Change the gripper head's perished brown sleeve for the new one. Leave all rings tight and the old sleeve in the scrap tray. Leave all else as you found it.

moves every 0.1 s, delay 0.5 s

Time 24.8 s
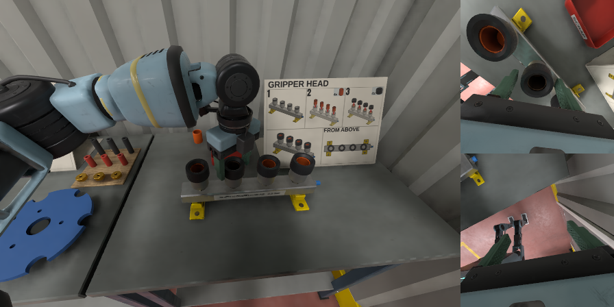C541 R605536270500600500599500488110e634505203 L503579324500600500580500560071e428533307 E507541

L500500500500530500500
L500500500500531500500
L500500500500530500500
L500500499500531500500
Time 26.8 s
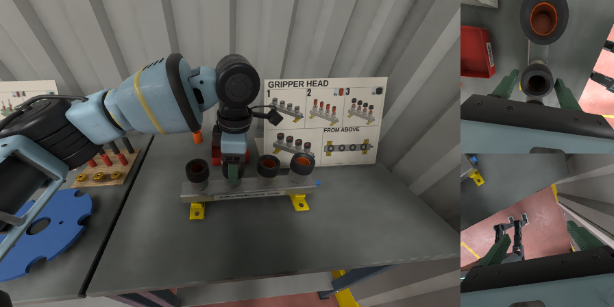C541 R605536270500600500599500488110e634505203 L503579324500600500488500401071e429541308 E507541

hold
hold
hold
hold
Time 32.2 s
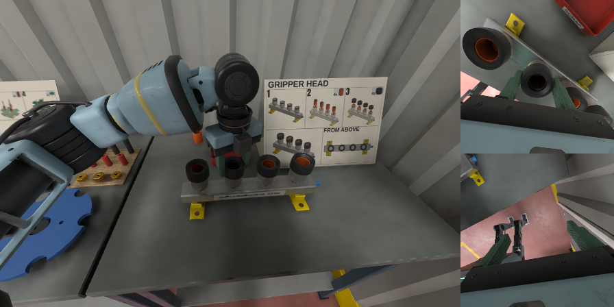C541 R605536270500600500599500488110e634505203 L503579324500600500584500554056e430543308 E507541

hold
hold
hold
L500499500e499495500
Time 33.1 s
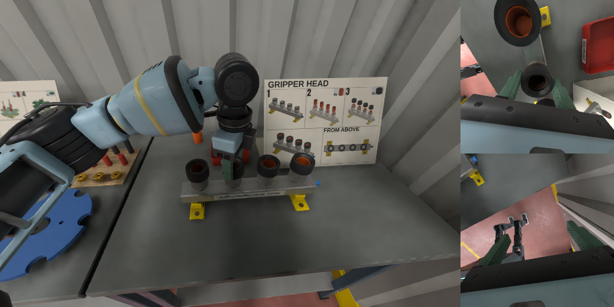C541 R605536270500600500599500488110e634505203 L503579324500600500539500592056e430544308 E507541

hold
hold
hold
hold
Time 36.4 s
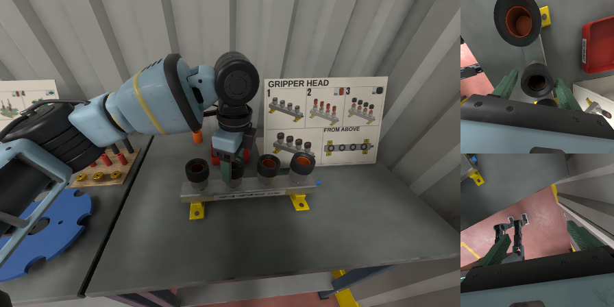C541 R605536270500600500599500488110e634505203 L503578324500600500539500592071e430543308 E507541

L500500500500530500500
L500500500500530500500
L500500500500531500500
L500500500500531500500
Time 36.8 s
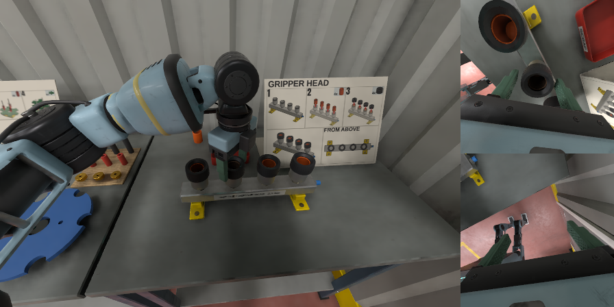C541 R605536270500600500599500488110e634505203 L503578324500600500564500577071e430543308 E507541

L500500500500530500500
L500500500500531500500
L500500500500531500500
L500500500500531500500
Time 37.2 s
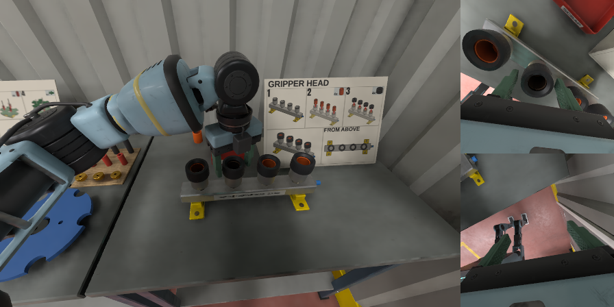C541 R605536270500600500599500488110e634505203 L503578324501600500592500540071e430544308 E507541

L500500500500530500500
L500500500500530500500
L500500500500530500500
L500500500500531500500
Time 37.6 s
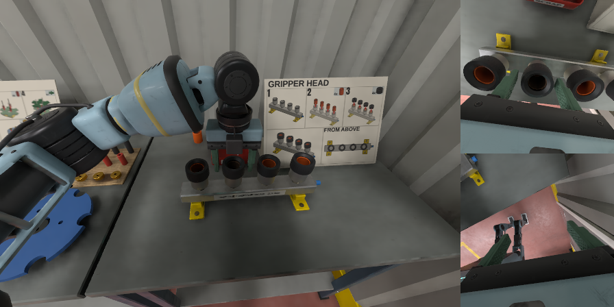C541 R605536270500600500599500488110e634505203 L503578324501600500600499494071e430545308 E507541

L500500500500531500500
L500500500500530500500
L500500500500530500500
L500500500500530500500
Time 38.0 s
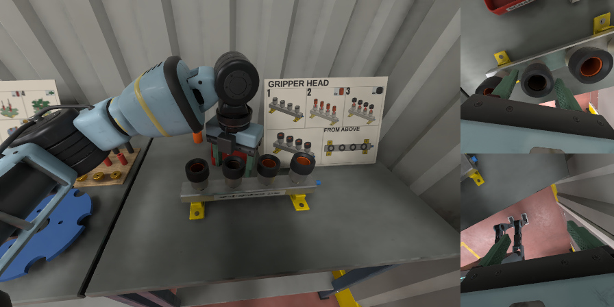C541 R605536270500600500599500488110e634505203 L503578324500600500587499450071e430545308 E507541

L500500500500530500500
L500500500501530500500
L500500500501531500500
L500500500500531500500
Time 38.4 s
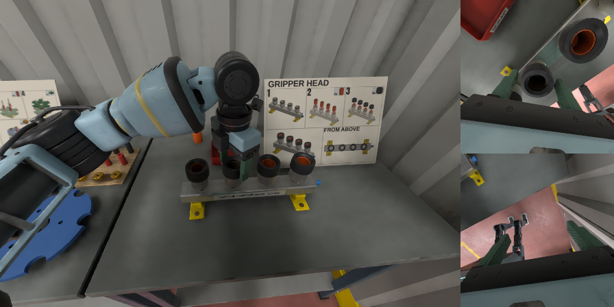C541 R605536270500600500599500488110e634505203 L503578324500600499555499417071e431546308 E507541

L500501500500531501500
L500501500500531500500
L500500500500525500500
L500499501500512500500
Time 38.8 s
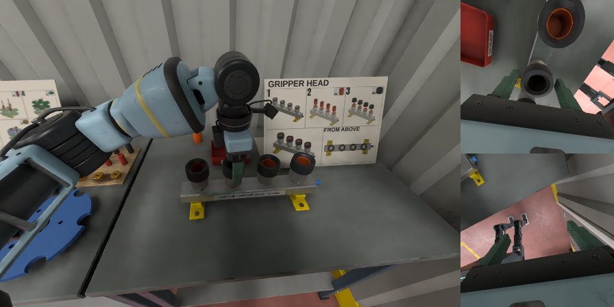C541 R605536270500600500599500488110e634505203 L503578324500600500518500402071e431546308 E507541

hold
L500500500
hold
hold
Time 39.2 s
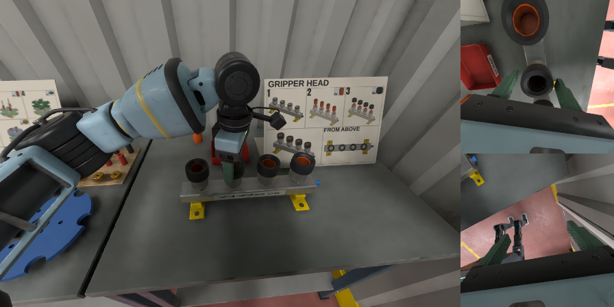C541 R605536270500600500599500488110e634505203 L503579324500600500467500406071e431547308 E507541

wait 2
L500500500500500500492
hold
L500500500500500500492
L500500500500500500492
L500500500500500500492
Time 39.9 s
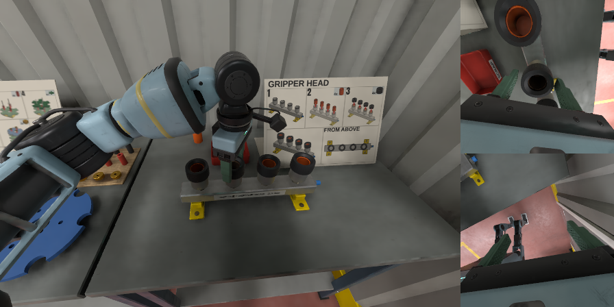C541 R605536270500600500599500488110e634505203 L503578324500600500461500408071e431547308 E507541

L500500500500500500492
hold
hold
hold
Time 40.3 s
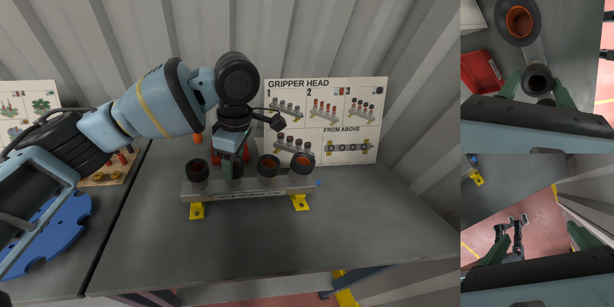C541 R605536270500600500599500488110e634505203 L503578324500600500461500408056e431547308 E507541

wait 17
L500500500500494500500
L500500500500482500500
L500500500500473500500
L500500500500470500500
L500500500500469500500
L500500500500469500500
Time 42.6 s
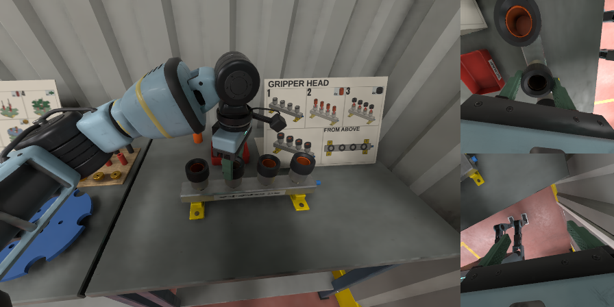C541 R605536270500600500599500488110e634505203 L503578324500600500461500408056e431547308 E507541

L500500500500469500500
L500500500500470500500
L500500500500470500500
L500500500500475500500
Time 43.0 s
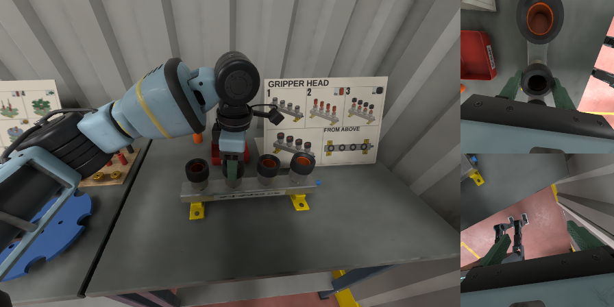C541 R605536270500600500599500488110e634505203 L503578324500600500495500400056e431547308 E507541

L500500500500487500500
hold
hold
hold
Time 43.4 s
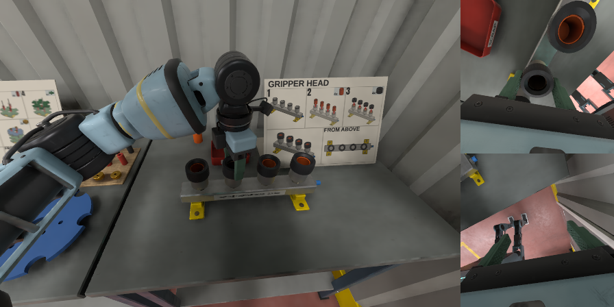C541 R605536270500600500599500488110e634505203 L503578324500600500541500409056e432548308 E507541

hold
L500499500e499496500
hold
L500500500
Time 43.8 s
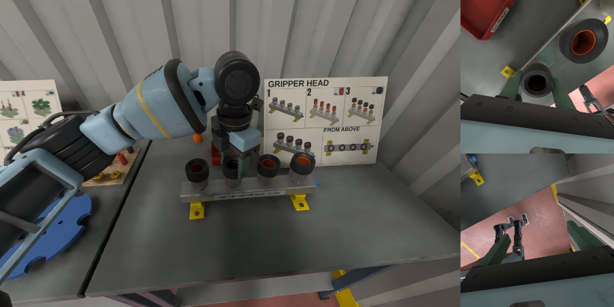C541 R605536270500600500599500488110e634505203 L503578324500600500560500420056e432548308 E507541

hold
hold
hold
hold
hold
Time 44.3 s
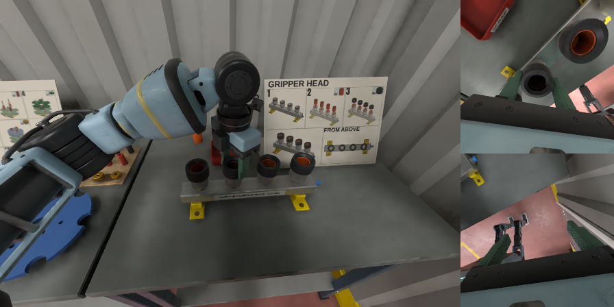C541 R605536270500600500599500488110e634505203 L503578324500600500560500420056e432548308 E507541

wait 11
L500500500500500500515
hold
hold
hold
hold
hold
hold
hold
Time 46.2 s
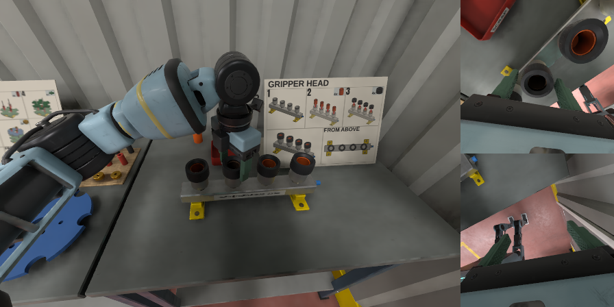C541 R605536270500600500599500488110e634505203 L503578324500600500560500420071e431548308 E507541

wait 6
L500500500500500500492
hold
L500500500500500500492
hold
L500500500500500500492
hold
hold
hold
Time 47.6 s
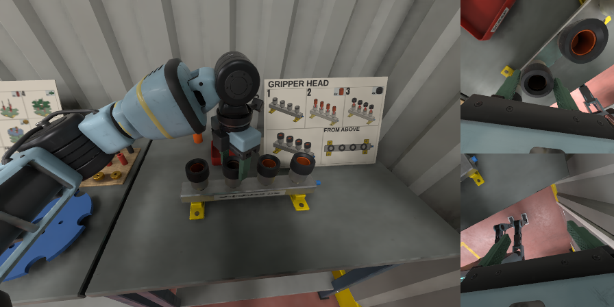C541 R605536270500600500599500488110e634505203 L503578324500600500560500420057e431548308 E507541

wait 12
L500500500500497500500
L500500500500491500500
L500500500500487500500
L500500500500485500500
L500500500500485500500
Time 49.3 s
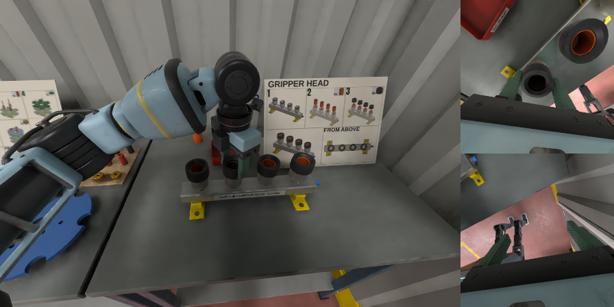C541 R605536270500600500599500488110e634505203 L503578324500600500560500420056e431548308 E507541

L500500500500485500500
L500500500500484500500
L500500500500484500500
L500500500500485500500
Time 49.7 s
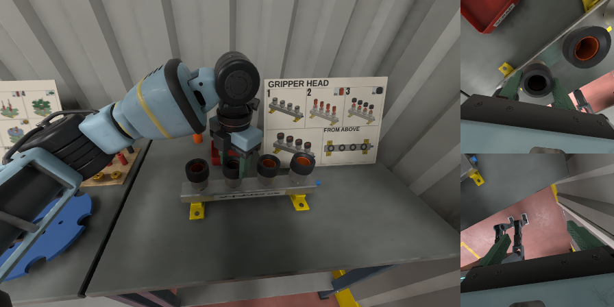C541 R605536270500600500599500488110e634505203 L503578324500600500571500430056e432548308 E507541

L500500500500485500500
L500500500500485500500
L500500500500485500500
L500500500500485500500
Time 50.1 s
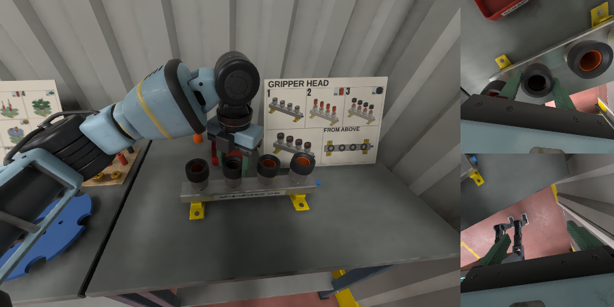C541 R605536270500600500599500488110e634505203 L503578324500600500584500446056e432548308 E507541

L500500500500485500500
L500500500500485500500
L500500500500485500500
L500500500500485500500
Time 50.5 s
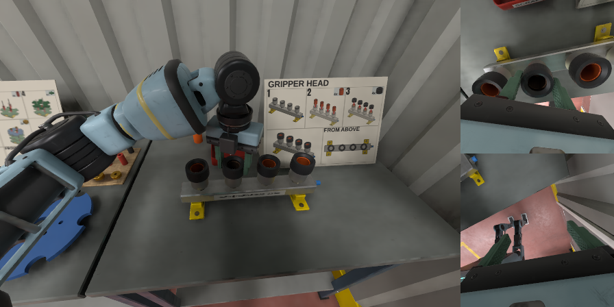C541 R605536270500600500599500488110e634505203 L503578324500600500595500469056e432549308 E507541

L500500500500485500500
L500500500500487500500
L500500500500493500500
hold
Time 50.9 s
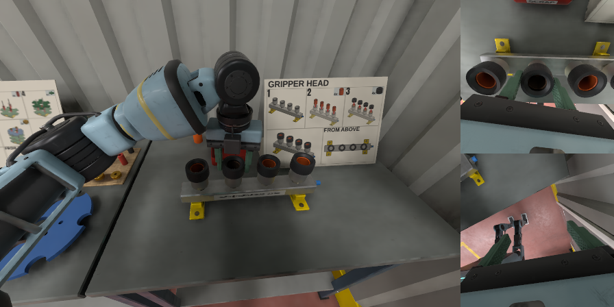C541 R605536270500600500599500488110e634505203 L503578324500600500600500492056e432549308 E507541

hold
L500500500500495500500
L500500500500483500500
L500500500500474500500
